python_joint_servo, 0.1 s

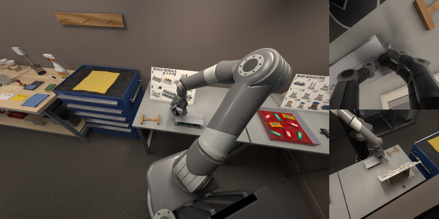R joints 69 36 58 121 -57 54 -25, 480 -157 85, 0 0 -100, 89 45 0, 15, tips 0 -21 175, 30 14 176, 0 18 177, -30 105 171. Torso joints 775. Base. Camera 12 130 789, 59 -21 -78, -34 -94 0
arm.servo_j([1.200, 0.623, 1.005, 2.119, -1.000, 0.940, -0.432])
arm.gripper.move(0.015)
arm.move_thumb(0.000, -0.021, 0.175)
arm.move_index(0.030, 0.014, 0.176)
arm.move_middle(0.000, 0.018, 0.177)
arm.move_ring(-0.030, 0.105, 0.171)
torso.move(0.775)
base.move(0.000, 0.000, 0.000)

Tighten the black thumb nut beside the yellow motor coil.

arm.servo_j([1.153, 0.568, 0.936, 2.133, -0.911, 0.893, -0.013])
arm.gripper.move(0.001)
arm.move_thumb(0.000, -0.002, 0.167)
arm.move_index(0.030, 0.004, 0.172)
arm.move_middle(0.000, 0.003, 0.172)
arm.move_ring(-0.030, 0.097, 0.175)
base.move(0.000, 0.000, 0.001)
